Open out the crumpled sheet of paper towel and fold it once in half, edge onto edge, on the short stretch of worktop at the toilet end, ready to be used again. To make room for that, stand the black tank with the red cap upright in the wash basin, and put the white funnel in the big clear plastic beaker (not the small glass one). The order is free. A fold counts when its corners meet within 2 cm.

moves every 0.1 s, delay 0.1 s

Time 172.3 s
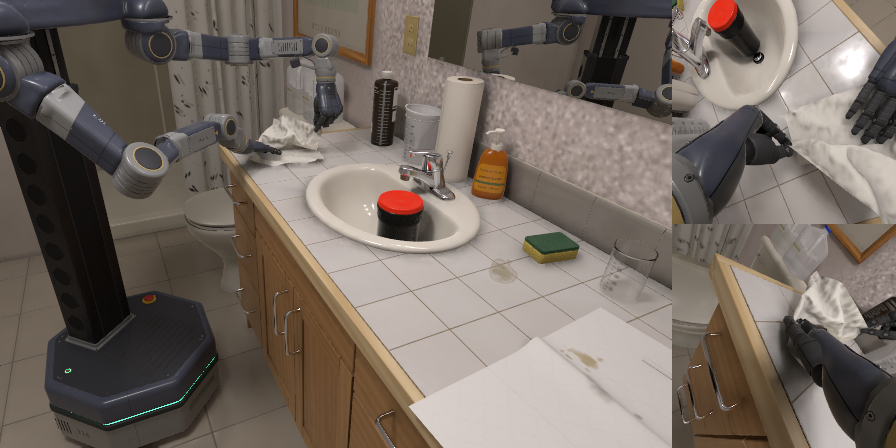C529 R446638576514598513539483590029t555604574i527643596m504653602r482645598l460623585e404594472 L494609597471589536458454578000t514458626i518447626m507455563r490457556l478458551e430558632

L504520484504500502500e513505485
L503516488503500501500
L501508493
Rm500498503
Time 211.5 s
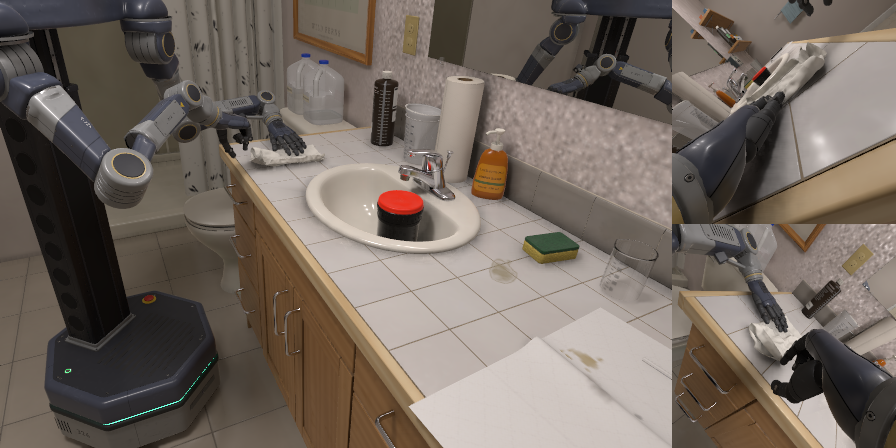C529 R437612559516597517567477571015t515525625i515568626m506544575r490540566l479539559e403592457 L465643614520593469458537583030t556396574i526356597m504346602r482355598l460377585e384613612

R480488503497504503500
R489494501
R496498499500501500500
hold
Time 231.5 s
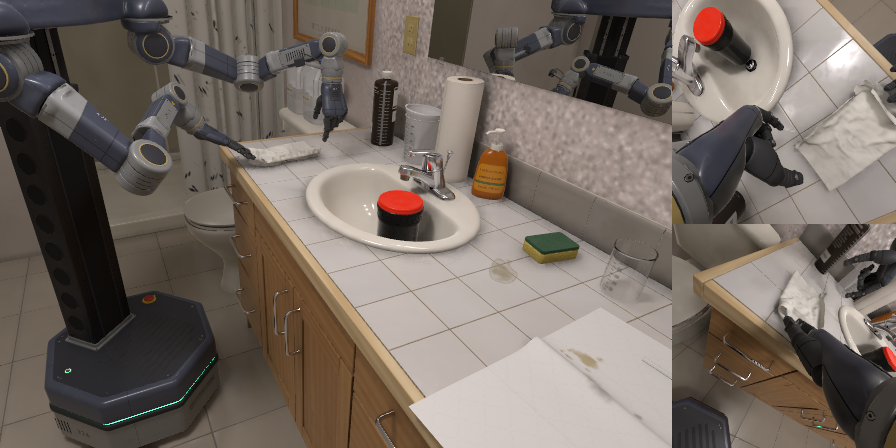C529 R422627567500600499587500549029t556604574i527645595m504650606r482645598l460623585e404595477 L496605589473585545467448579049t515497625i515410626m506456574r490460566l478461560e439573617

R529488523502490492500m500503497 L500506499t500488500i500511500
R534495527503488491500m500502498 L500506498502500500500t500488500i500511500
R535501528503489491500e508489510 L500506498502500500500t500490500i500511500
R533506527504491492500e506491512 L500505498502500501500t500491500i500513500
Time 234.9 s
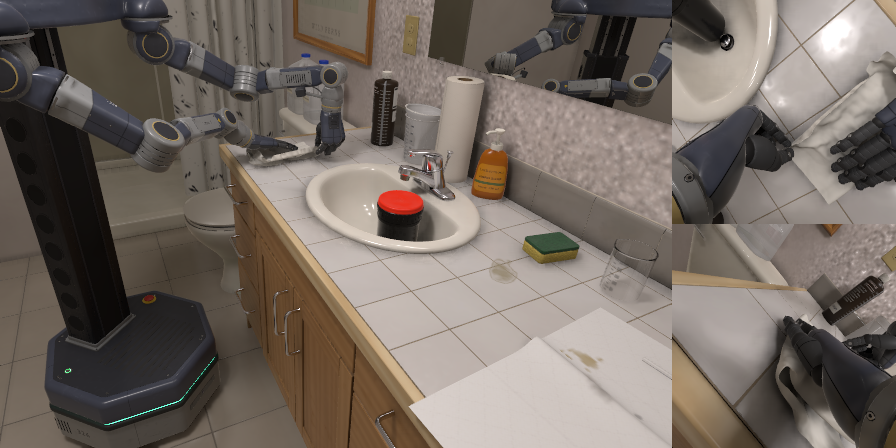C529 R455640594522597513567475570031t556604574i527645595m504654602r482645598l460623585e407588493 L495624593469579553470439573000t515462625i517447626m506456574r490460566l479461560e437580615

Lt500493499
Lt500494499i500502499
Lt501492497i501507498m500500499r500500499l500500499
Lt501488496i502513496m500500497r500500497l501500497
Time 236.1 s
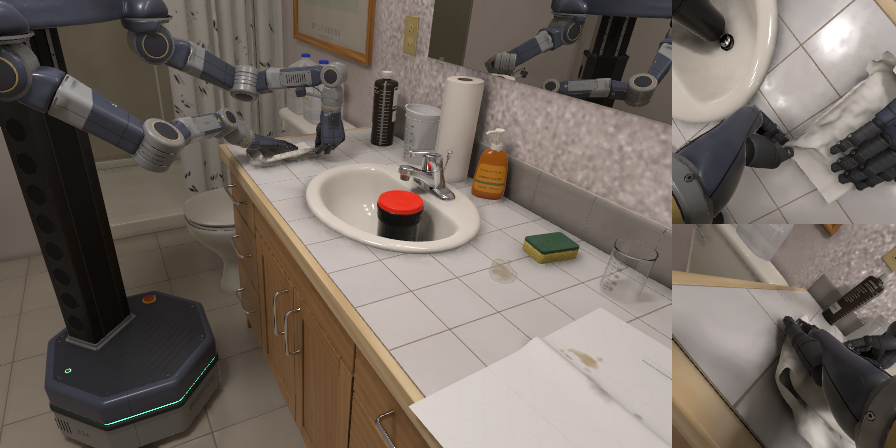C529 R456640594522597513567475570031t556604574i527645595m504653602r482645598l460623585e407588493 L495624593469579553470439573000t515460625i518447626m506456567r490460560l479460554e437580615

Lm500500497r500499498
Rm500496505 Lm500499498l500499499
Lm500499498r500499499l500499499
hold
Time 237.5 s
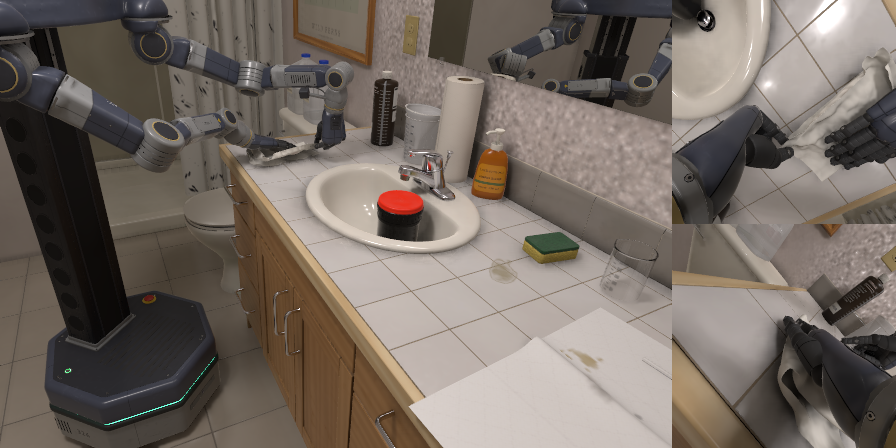C529 R456640594522597513567475570031t556604574i527645595m504653602r482645598l460623585e407588493 L494619594463563569476422558000t515460625i518447626m506455562r490458556l478458551e442575611

L497493504514500505500
L496494505514500505500e510490488
L495495505514500505500
L495495505514500505500
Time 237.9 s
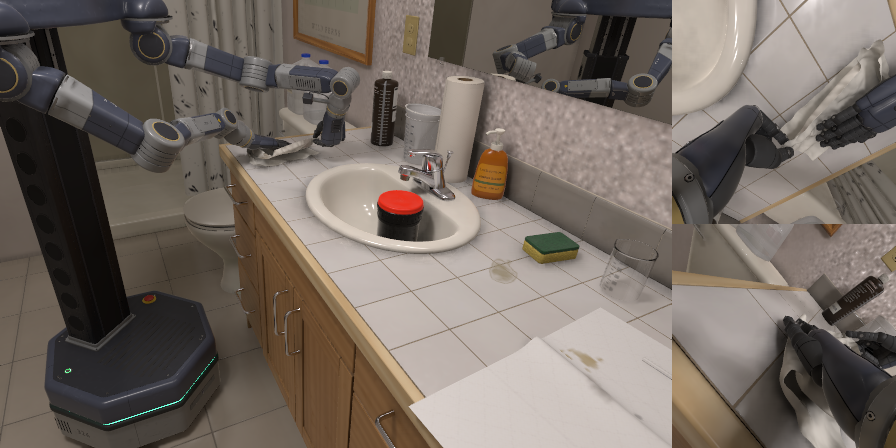C529 R456640594522597513567475570031t556604574i527645595m504653602r482645598l460623585e407588493 L493616597458543580483410540000t515460625i518447626m506455562r490458556l478458551e447571606

L496496505513500505500e507492488
L496496504510500504500e505491492
L497497502505500502500e504493495
Rm500497504 L498499500500500500500
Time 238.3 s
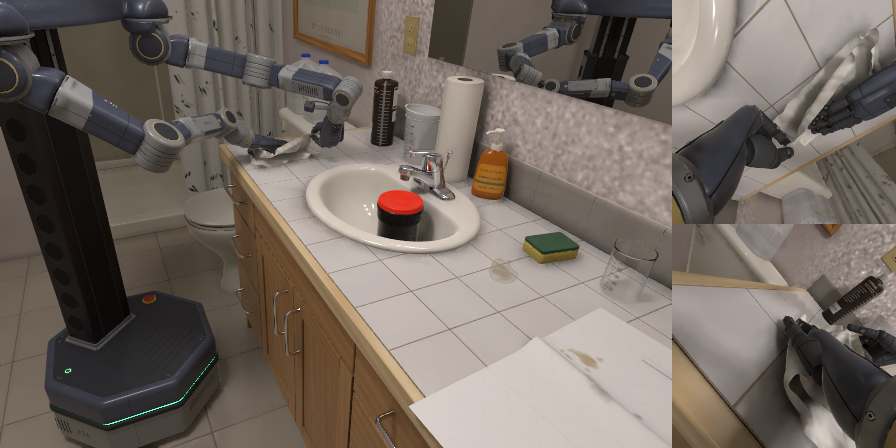C529 R456640594522597513567475570031t556604574i527645595m504653602r482645598l460623585e407588493 L491614599456526586490403524000t515460625i518447626m506455562r490458556l478458551e449568602

L499501499496500498500
L500502498491500496500
L501502497488500495500
L501502497486500495500
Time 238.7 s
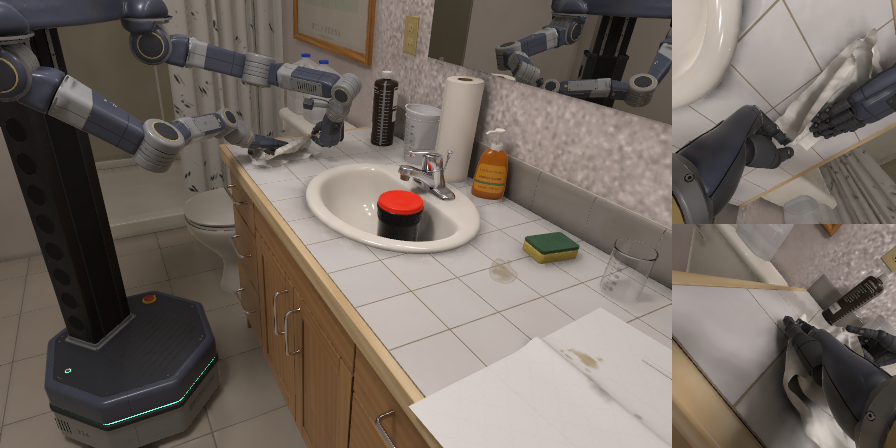C529 R455640594522597513567475570031t556604574i527645595m504654602r482645598l460623585e407588493 L492615599457535583486406532000t515460625i518447626m506455562r490458556l478458551e449567604

L501503496486500495500
Rm501496504 L501503497486500495500
L501503497486500494500
L500503498488500495500
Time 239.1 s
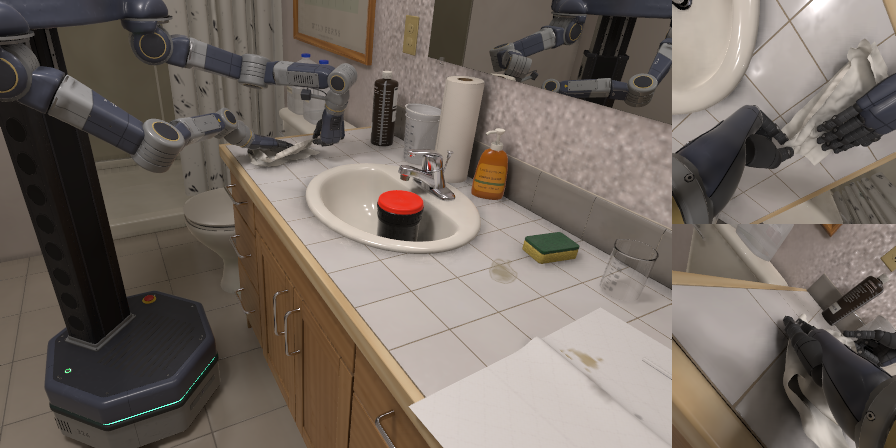C529 R456640594522597513567475570031t556604574i527645595m504653602r482645598l460623585e407588493 L493617597461555573479417551000t515460625i518447626m506455562r490458556l478458551e445570610

L499503498489500496500
L499504499490500496500
L499505500492500496500
Rm500496504 L499505500492500497500e493504508
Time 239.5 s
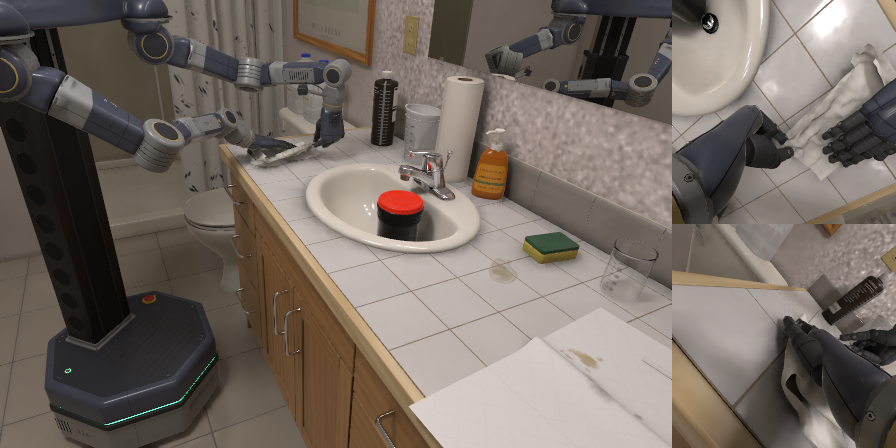C529 R456640594522597513567475570031t556604574i527645595m505653602r482645598l460623585e407588493 L494620596465569563473428564000t515460625i518447626m506455562r490458556l478458551e440573615

L499505500492500497500
L499504500492500497500
L499503499493500497500
L499502500496500498500
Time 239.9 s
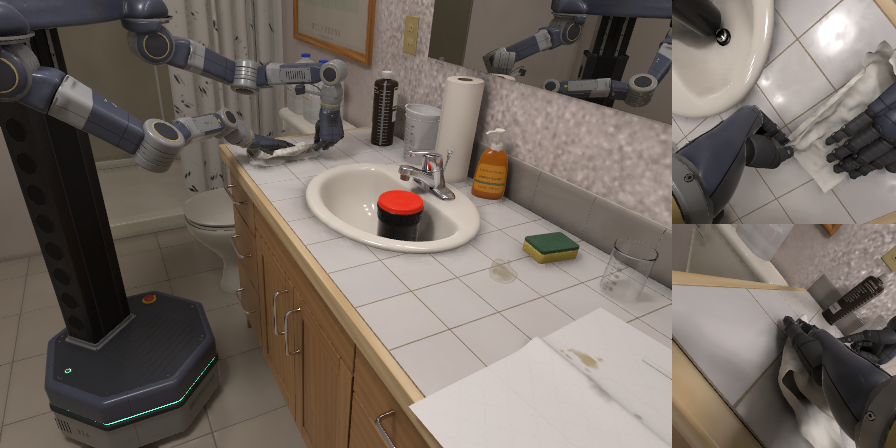C529 R456640594522597513567475570031t556604574i527645595m504653602r482645598l460623585e407588493 L494622596469578554470437572000t515460625i518447626m506455562r490458556l478458551e437576619

hold
hold
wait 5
L498503500499500500500
L498506500498500499500
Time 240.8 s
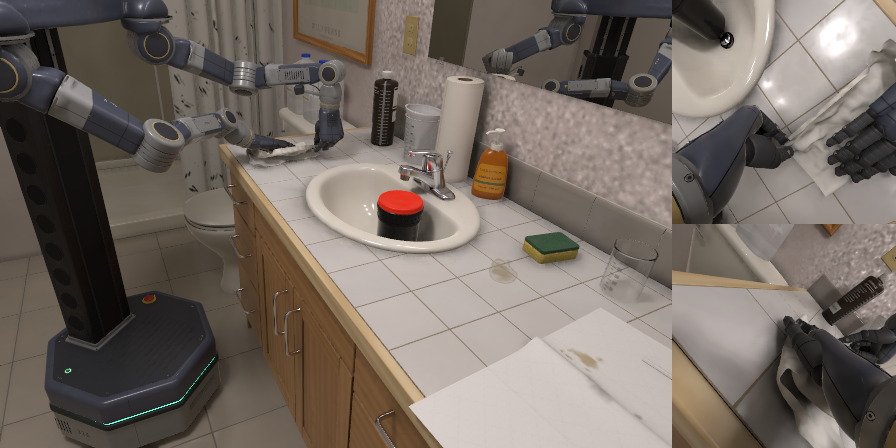C529 R456640594522597513567475570031t556604574i527645595m504653602r482645598l460623585e407588493 L494623596470579553469439574000t515460625i518447626m506455562r490458556l478458551e435577620

L499507500497500499500
L499507500
L499504500499500499500
R499499499
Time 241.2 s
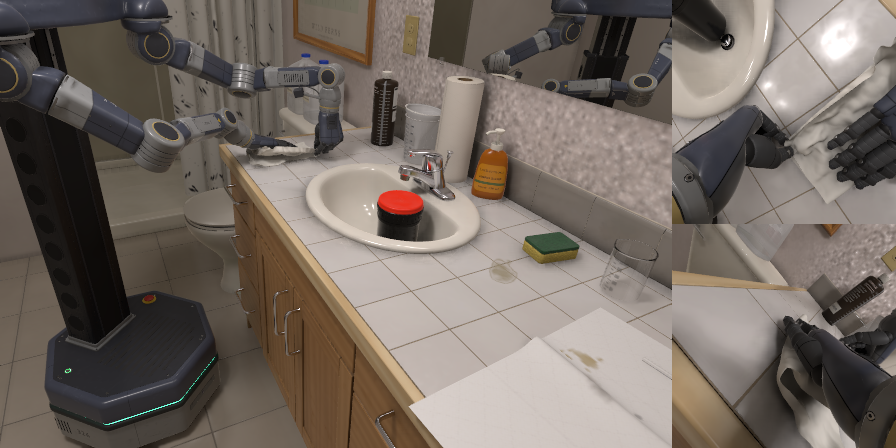C529 R456640594522597513567475570031t556604574i527645595m504653602r482645598l460623585e407588493 L494626596470581550469442575000t515460625i518447626m506455562r490458556l478458551e434579620

R500492499
R503484497e507490498
R512485491499500501500m500500501
R519491487498500502500m500503497
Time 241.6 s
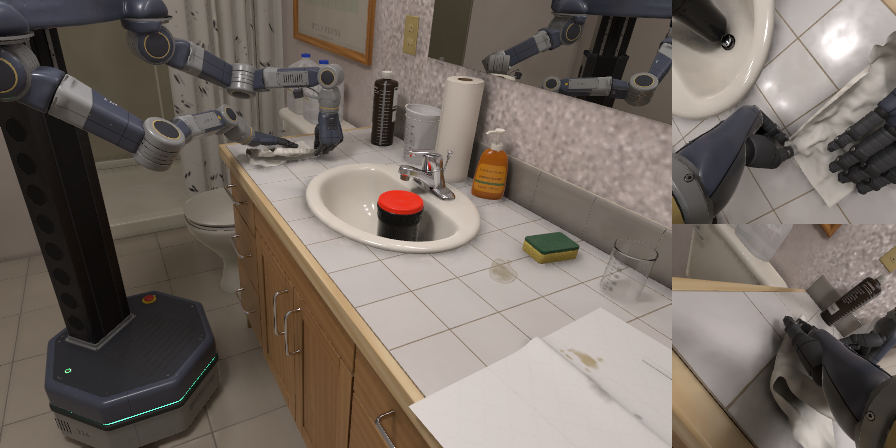C529 R456637594522597512567476570029t556604574i527645595m504650605r482645598l460623585e408586492 L494626596471582550469443576000t515460625i518447626m506455562r490458556l478458551e433579620

R517500489
R511507495499500501500
R504511501m500501499
R498510506
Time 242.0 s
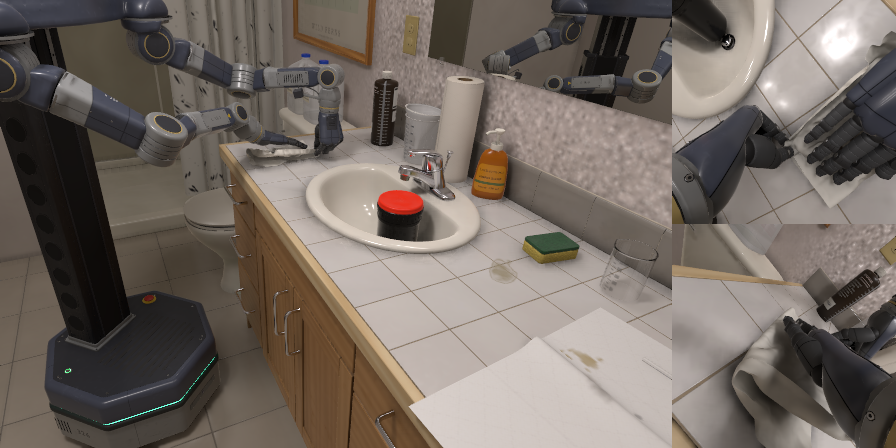C529 R463636589520598510567479571030t556604574i527645595m504653603r482645598l460623585e410584491 L494626596471582550469443576000t515460625i518447626m506455562r490458556l478458551e433579620

R494506510
R492502514501500499500
R491501515
R491501515
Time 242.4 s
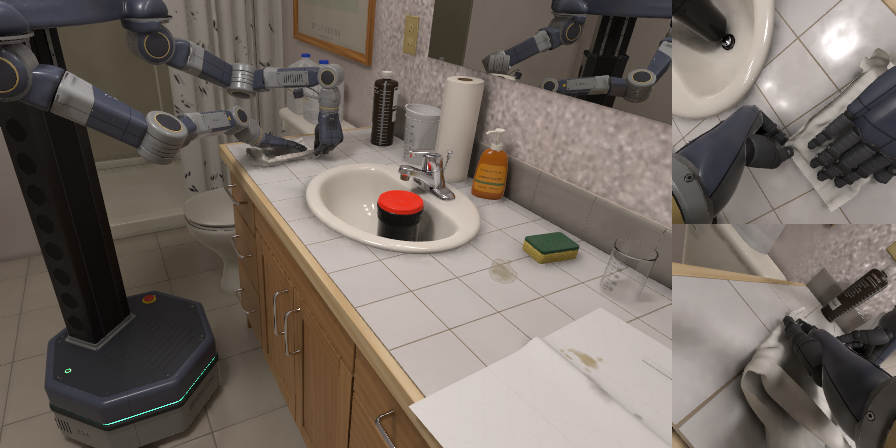C529 R462639594520597511567478571031t556604574i527645595m503655601r482645598l460623585e409584496 L494626596471582550469443576000t515460625i518447626m506455562r490458556l478458551e433579620

R491500515m503498502
R491500514500500499500
R491501514m503497503
R490501514501499500500
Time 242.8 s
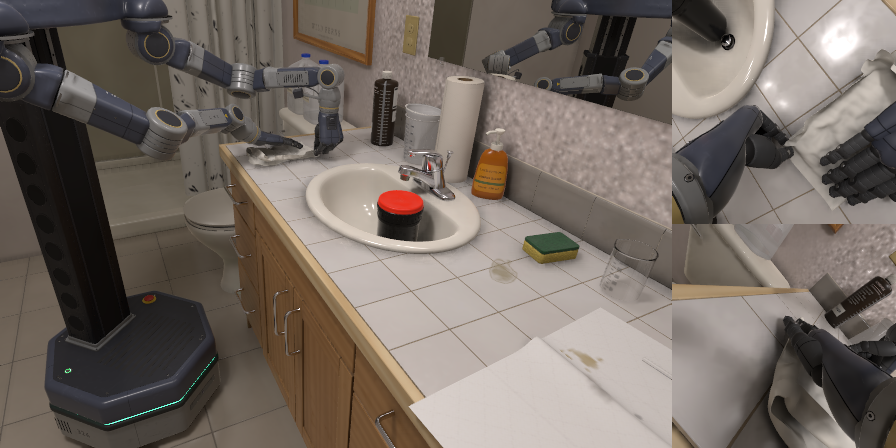C529 R459639600521597511568477570031t556604574i527645595m503654601r482645598l460623585e407584501 L494626596471582550469443576000t515460625i518447626m506455562r490458556l478458551e433579620

R490500515501499500500m503497503
R490498514m504498503
R490488506e503494502
R492478493e509494487
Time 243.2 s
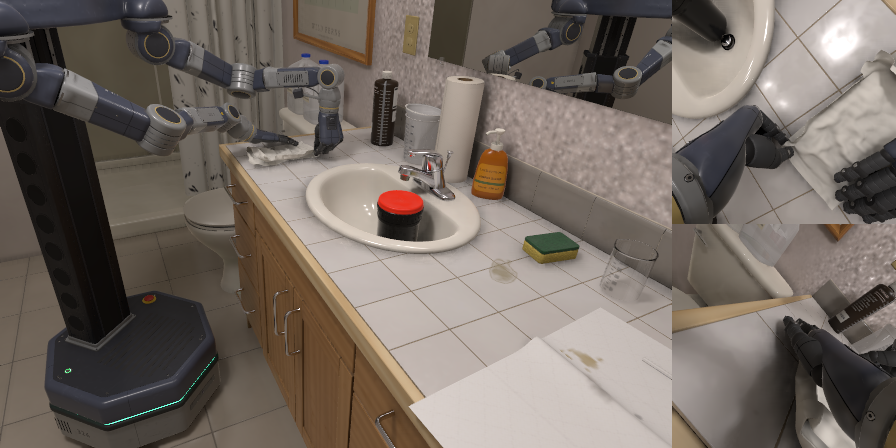C529 R455639607521597512567476570030t556604574i527645595m505653602r482645598l460623585e405583507 L494626596471582550469443576000t515460625i518447626m506455562r490458556l478458551e433579620

R491477479499500501500m499501499e511499475
R489481469498500502500m498501498e509503468
R489486464497500502500m498501498e507505466
R489489465497500502500e505504469
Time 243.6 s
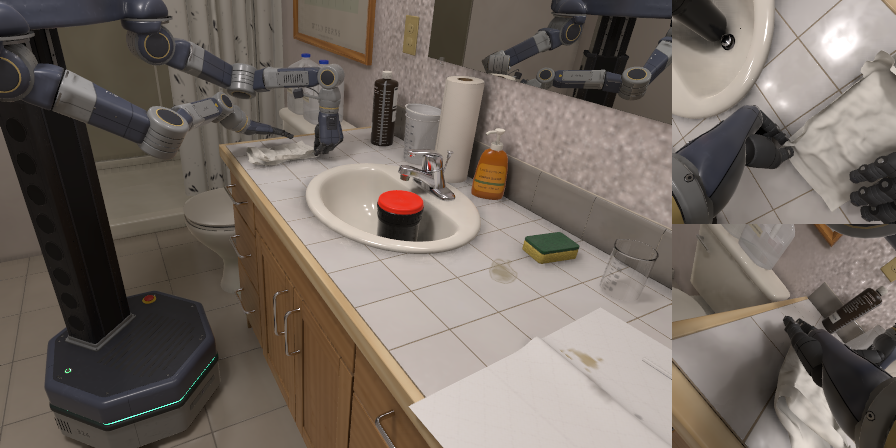C529 R451631599520597511567478570030t556604574i527645595m506653603r482645598l460623585e409583497 L494626596471582550469443576000t515460625i518447626m506455562r490458556l478458551e434579620

R491493472497500503500
R494494481
R496497490
hold
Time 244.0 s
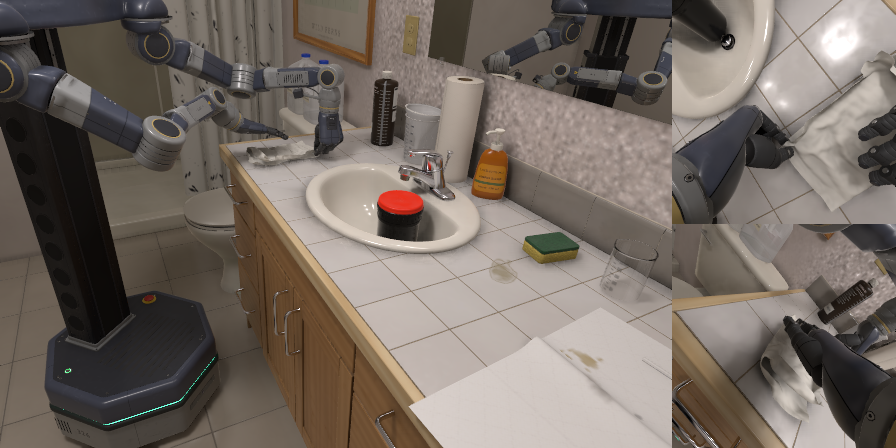C529 R448627587518598508568482571031t556604574i527645595m504653602r482645598l460623585e411585486 L494626596471582550469443576000t515460625i518447626m506455562r490458556l478458551e434579620

hold
hold
hold
hold
R506503498501503501500
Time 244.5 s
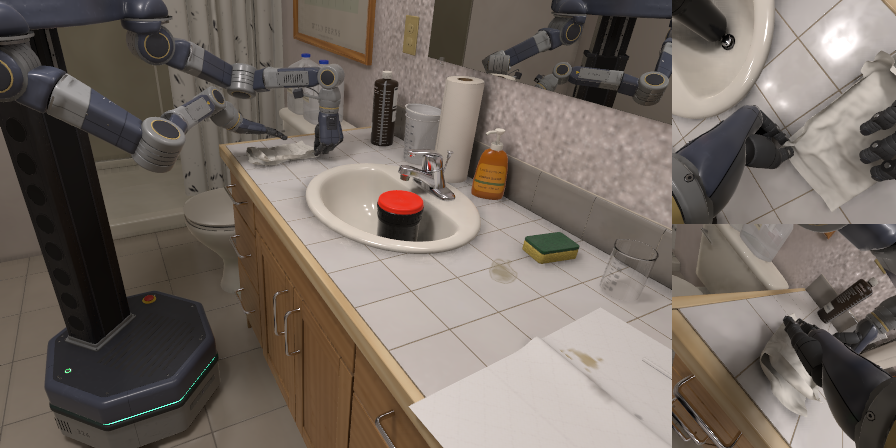C529 R447627586517598508568483571031t556604574i527645595m504653602r482645598l460623585e411585485 L494626596471582550469443576000t515460625i518447626m506455562r490458556l478458551e434579620

R512508496502507502500
R514511494503510503500
R514514494504510503500
R507517494503507501500
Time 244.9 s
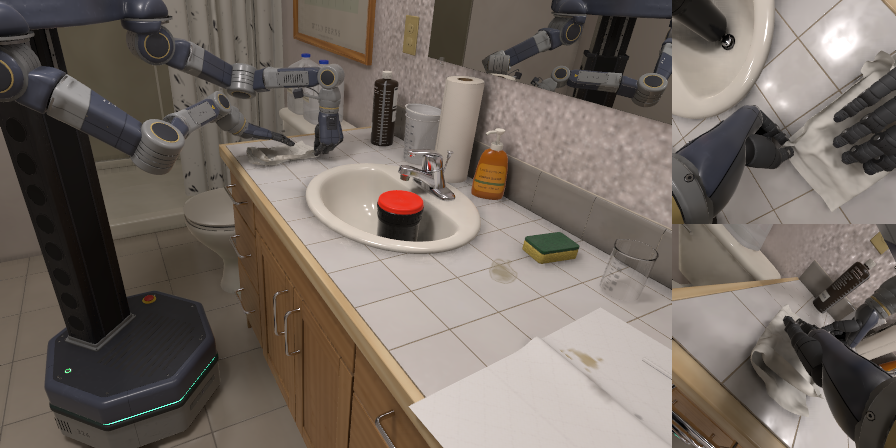C529 R453631585514599509576483562031t556604574i527645595m504653602r482645598l460623585e410586486 L494626596471582550469443576000t515460625i518447626m506455562r490458556l478458551e434579620

R497518495501503500500
R487513496
R480507497e496506495
R476503498
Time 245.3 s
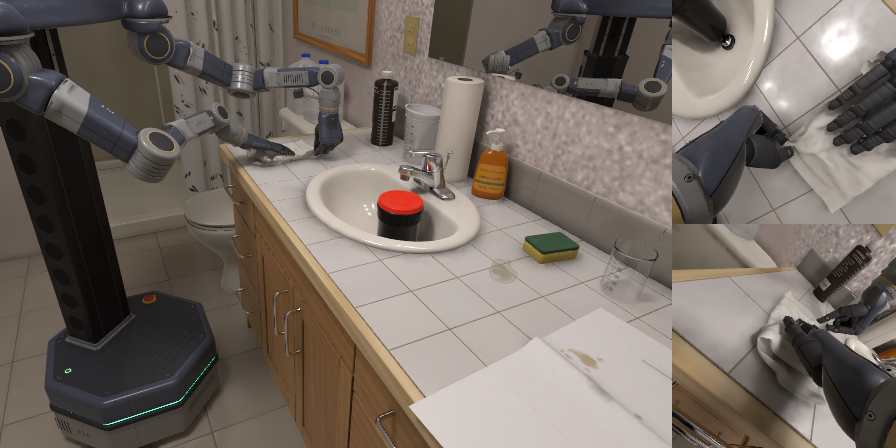C529 R450638583514598510579483559031t556604574i527645595m504653602r482645598l460623585e407591485 L494626596471582550469443576000t515460625i518447626m506455562r490458556l478458551e434579620

R475501498
R474500498
R475500498m500499502
R475500498
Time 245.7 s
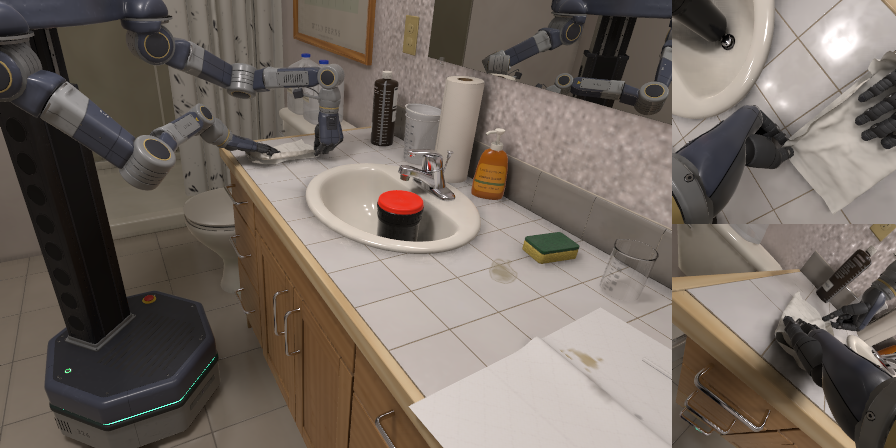C529 R440638582514598510579482559031t556604574i527645595m504654600r482645598l460623585e404594482 L494626596471582550469443576000t515460625i518447626m506455562r490458556l478458551e433579620

R475500498m501498503e496505499
R475500499e497504499
R475500499e495505500
R477500499m501497503e495505501
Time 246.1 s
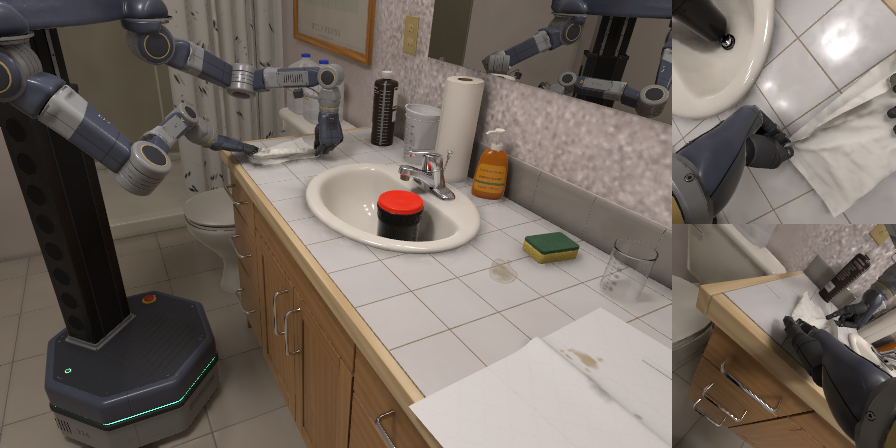C529 R429638581515598510579482558031t556604574i527645595m504655601r482645598l460623585e402597481 L494626596471582550469443576000t515460625i518447626m506455562r490458556l478458551e434579620

R480500499
R483501499m501497503
R484501499
R485500499
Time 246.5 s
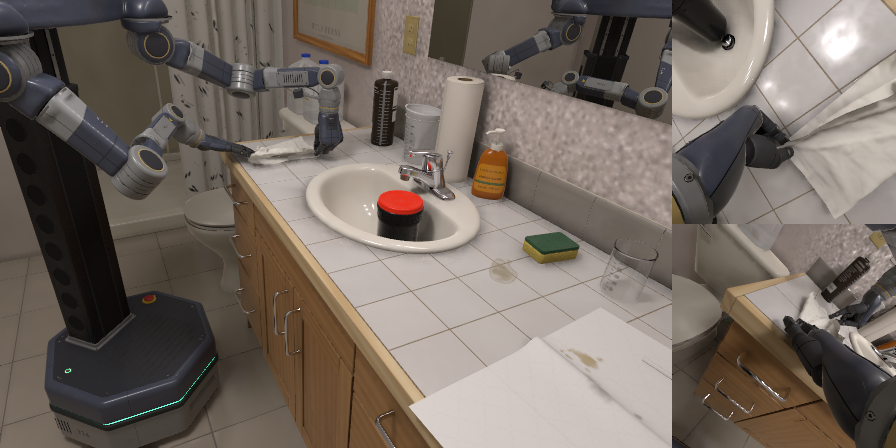C529 R421638581515598510579482558031t556604574i527645595m504654601r482645597l460623585e400599481 L494626596471582550469443576000t515460625i518447626m506455562r490458556l478458551e434579620

R485499499m501497504
R487495498
R492490498
R506485496500499500500m501498502
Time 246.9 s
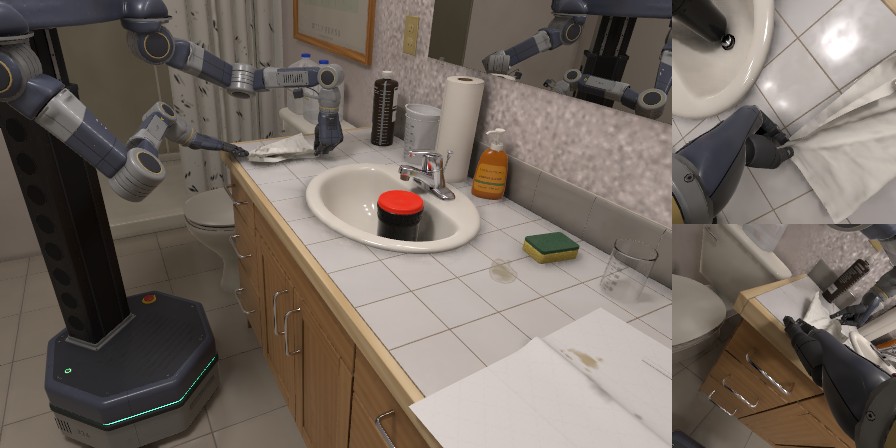C529 R416637580514598510579482559030t556604574i527645595m505652604r482645597l460623585e398601481 L494626596471582550469443576000t515460625i518447626m506455562r490458556l478458551e434579620

R519481494500498500500m500501498e512488493
R528479493500497500500m499502497e515484490
R531479492500496500500e514484489
R526483493500496500500
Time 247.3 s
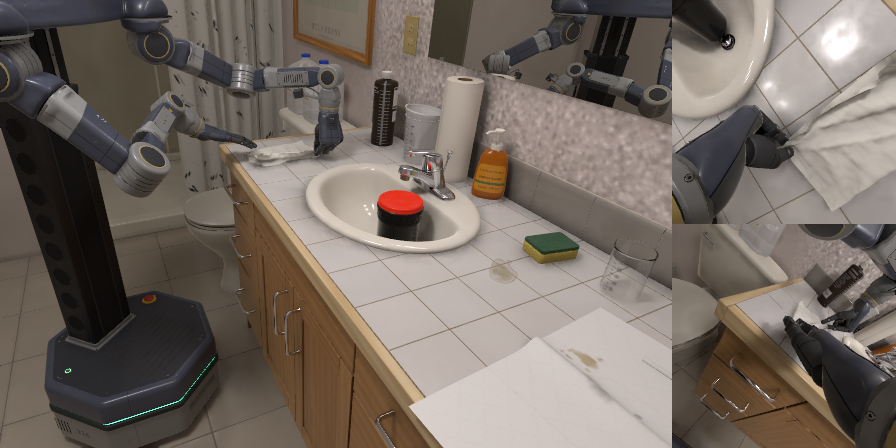C529 R425629578514598511577483562030t556604574i527645595m505653603r482645597l460623585e402597479 L494626596471582550469443576000t515460625i518447626m506455562r490458556l478458551e434579620

R519488495
R510493498
hold
hold
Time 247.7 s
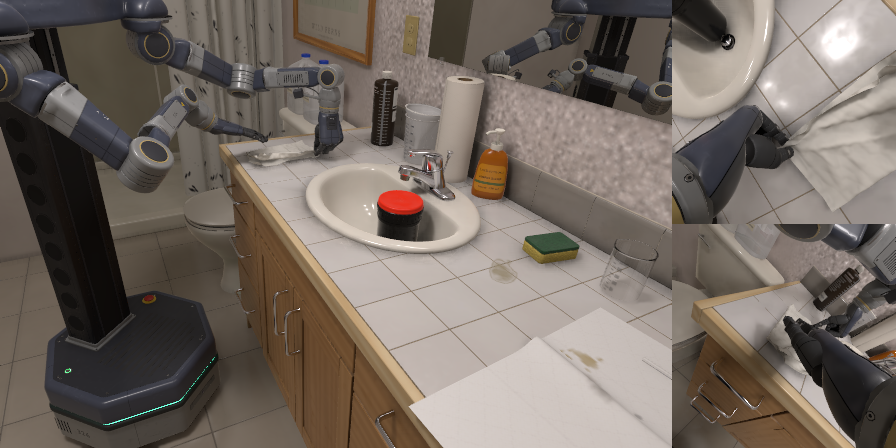C529 R432624577513599511575483564031t556604574i527645595m504653602r482645597l460623585e406593476 L494626596471582550469443576000t515460625i518447626m506455562r490458556l478458551e434579620

hold
R503500499500496500500
R509501497500491500500
R516501496501488499500
R519502496501485499500
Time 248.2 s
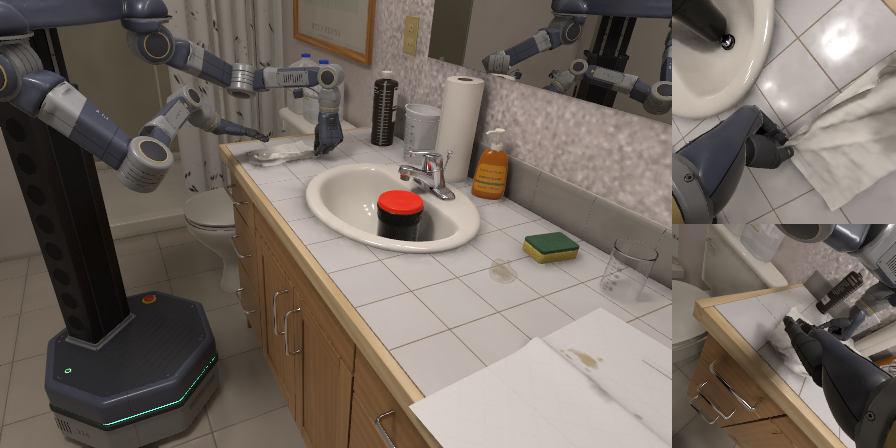C529 R434625576513599512571483569031t556604574i527645595m504653602r482645597l460623585e406592474 L494626596471582550469443576000t515460625i518447626m506455562r490458556l478458551e434579620

R521502495501484499500
R522501495501484499500e510483487
R521501495501483499500e511480490
R521501495501483499500e510482494
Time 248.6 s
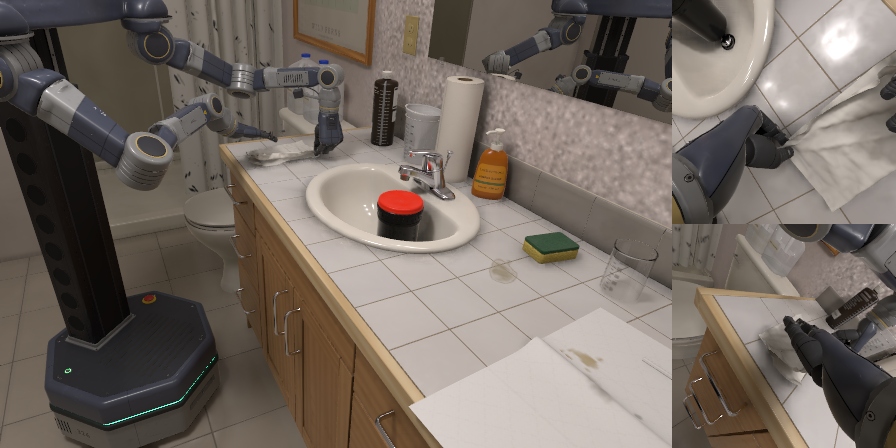C529 R443626575511598515552481583031t556604574i527645595m504653602r482645597l460623585e409587468 L494626596471582550469443576000t515460625i518447626m506455562r490458556l478458551e433579620

R522501495501484499500e508485498
R522501496501484498500e506490504
R521501496501483498500e504496509
R520501496501483499500e502500514
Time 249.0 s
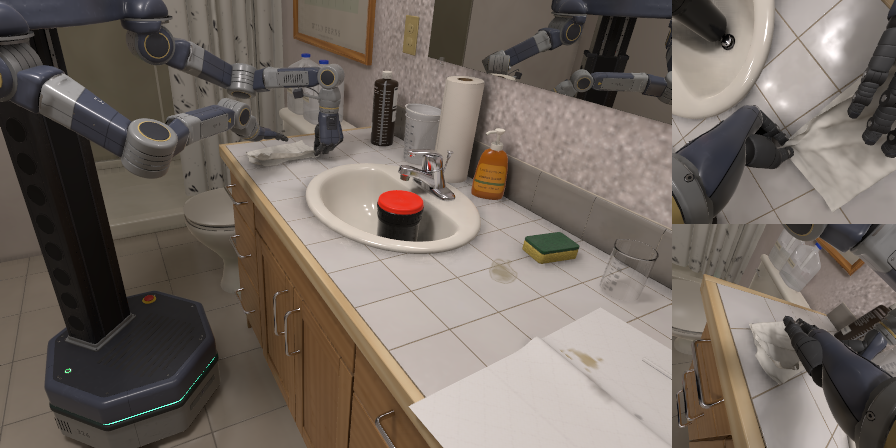C529 R454626573508598519530480593031t556604574i527645595m504653602r482645597l460623585e413580467 L494626596471582550469443576000t515460625i518447626m506455562r490458556l478458551e433579620

R518503496501485499500e501502518
R516506496501488499500e501501518
R513512494501492499500
R510516492501496499500
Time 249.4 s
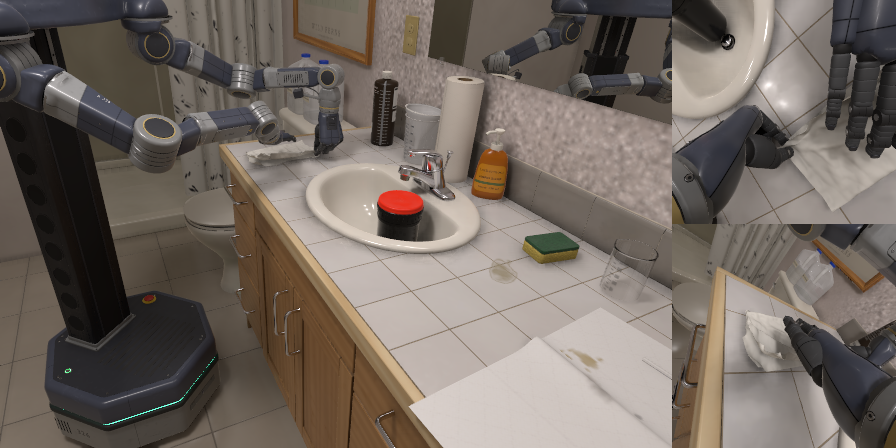C529 R462628572505598521508478597031t556604574i527645595m504653602r482645597l460623585e414580474 L494626596471582550469443576000t515460625i518447626m506455562r490458556l478458551e433579620

R507516489
R506512488
R505511487499500500500
R503510487
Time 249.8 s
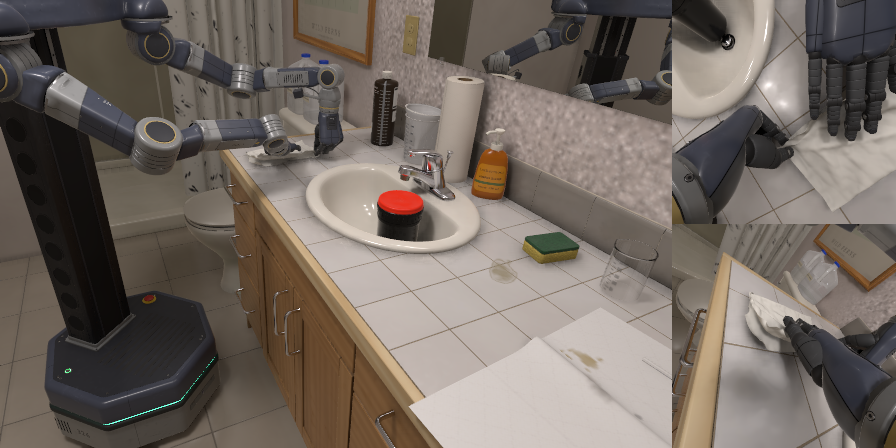C529 R467635568505597523505477597031t556604574i527645595m504653602r482645597l460623585e412582476 L494626596471582550469443576000t515460625i518447626m506455562r490458556l478458551e433579620

R499508487
R493506487
R486503488
R482501488
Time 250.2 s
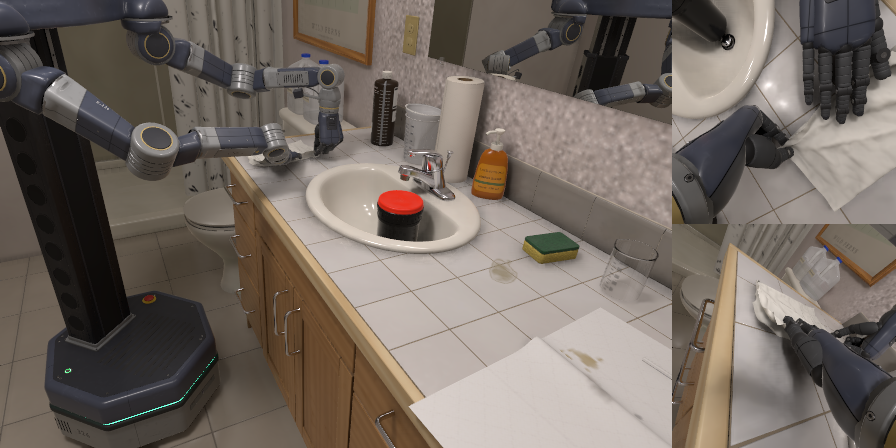C529 R467639562504597522505478597031t556604574i527645595m504653602r482645597l460623585e411585473 L494626596471582550469443576000t515460625i518447626m506455562r490458556l478458551e433579620

R479500489e492506478
R479500490e492505479
R479500490e491506481
R480500490e490506483
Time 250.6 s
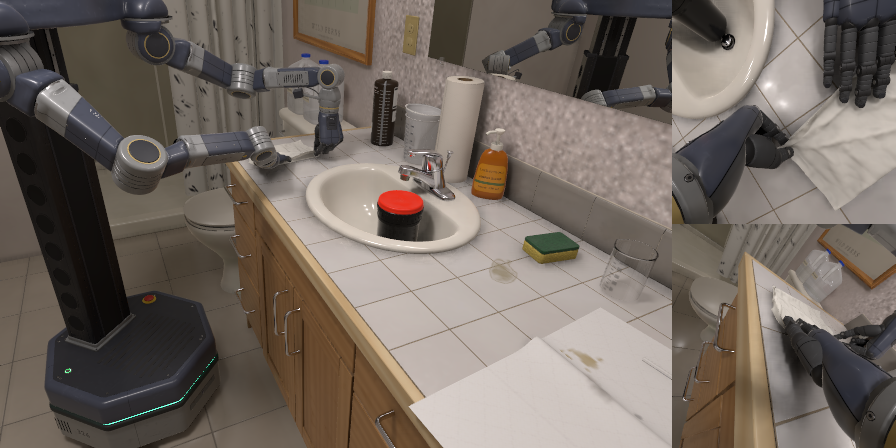C529 R458639557505597522505478597031t556604574i527645595m504654601r482645597l460623585e407588463 L494626596471582550469443576000t515460625i518447626m506455562r490458556l478458551e433579620

R482499490m501499502e491505485
R484499491e491504487
R486500492m501499501e493503489
R489500493m501499501
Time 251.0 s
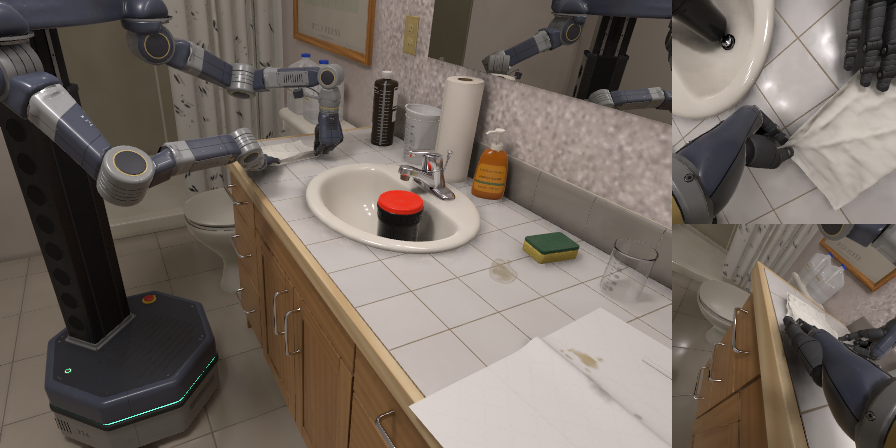C529 R451639553505597522505478597031t556604574i527645595m504654601r482645597l460623585e403591455 L494626596471582550469443576000t515460625i518447626m506455562r490458556l478458551e433579620

R491501493
R492500494
R493500495
R495500496m501498502
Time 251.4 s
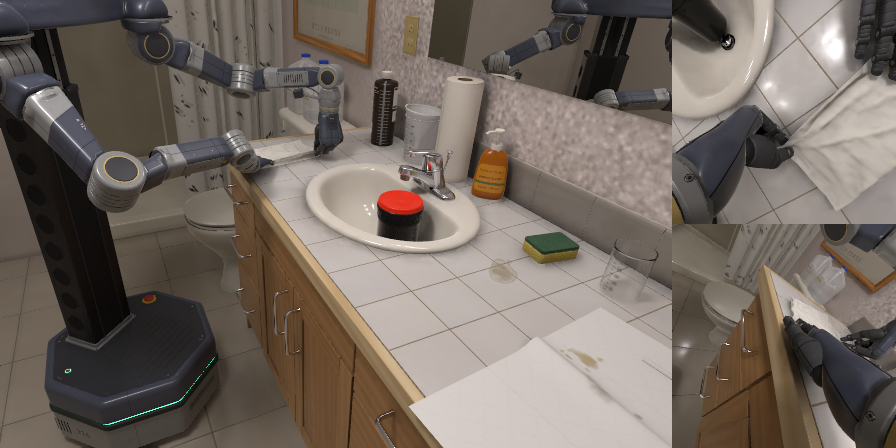C529 R447639550505597522505478597031t556604574i527645595m504654601r482645597l460623585e400592452 L494626596471582550469443576000t515460625i518447626m506455562r490458556l478458551e433579620

R497499498
R498497499
R499493498m501498502
R499489498
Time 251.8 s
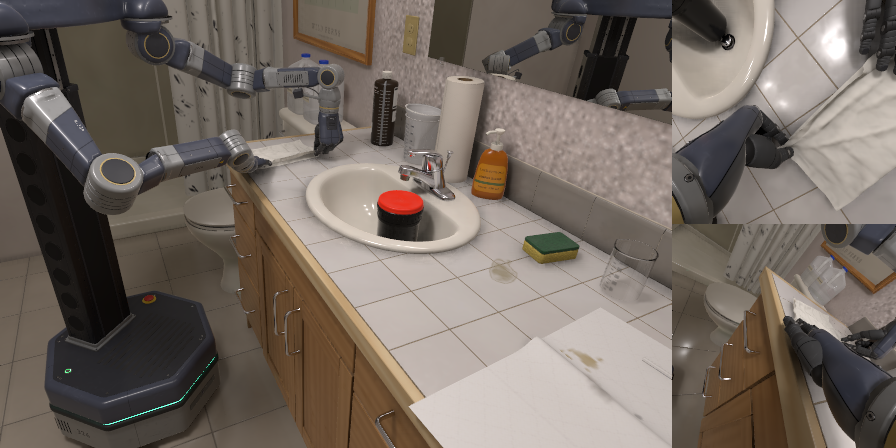C529 R446639549504597522505478597031t556604574i527645595m504653602r482645597l460623585e400592451 L494626596471582550469443576000t515460625i518447626m506455562r490458556l478458551e433579620

R498486500500501500500m500501500
R495484502500503500500
R491484507500508501500m499501499
R487483512500512501500e504492495
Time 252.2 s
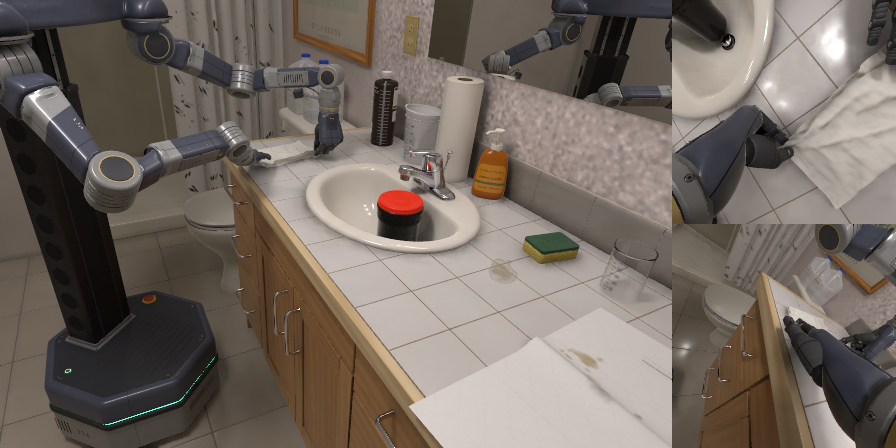C529 R445633549505598522507478597031t556604574i527645595m505654602r482645597l460623585e400591449 L494626596471582550469443576000t515460625i518447626m506455562r490458556l478458551e433579620

R485482515500514501500
R483482516499515502500m500499500
R483485518499515502500
R485489521500515502500m500499500
